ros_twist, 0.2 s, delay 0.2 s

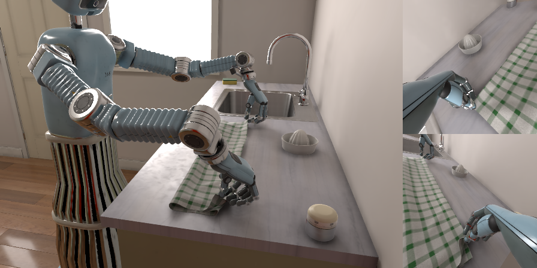R 619 -345 39, -40 4 -91, 76 57 -31, 1, tips 16 80 126, 26 97 127, 7 99 128, -11 99 123, -28 101 107. L 627 262 38, -49 0 -87, -82 34 46, 2, tips 17 -79 126, 25 -98 128, 7 -98 128, -11 -99 123, -28 -101 107. Camera 709 -1012 466, -21 91 -37, 98 22 0

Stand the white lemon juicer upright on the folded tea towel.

right_twist: {linear: {x: 0.015, y: -0.007, z: 0.023}, angular: {x: 0.01, y: -0.13, z: 0.00}}
right_gripper: {position: 0.026}
right_thumb: {thumb_x: 0.000, thumb_y: 0.000, thumb_z: 0.000}
right_index: {index_x: 0.000, index_y: 0.000, index_z: 0.000}
right_middle: {middle_x: 0.000, middle_y: 0.000, middle_z: 0.000}
right_ring: {ring_x: 0.000, ring_y: 0.009, ring_z: -0.002}
right_little: {little_x: 0.000, little_y: 0.000, little_z: 0.000}
left_twist: {linear: {x: 0.017, y: 0.006, z: 0.024}, angular: {x: 0.00, y: -0.11, z: 0.00}}
left_gripper: {position: 0.024}
left_thumb: {thumb_x: 0.002, thumb_y: -0.001, thumb_z: 0.001}
left_index: {index_x: 0.000, index_y: 0.000, index_z: 0.000}
left_middle: {middle_x: 0.000, middle_y: 0.000, middle_z: 0.000}
left_ring: {ring_x: 0.000, ring_y: 0.000, ring_z: 0.000}
left_little: {little_x: 0.001, little_y: -0.010, little_z: -0.002}
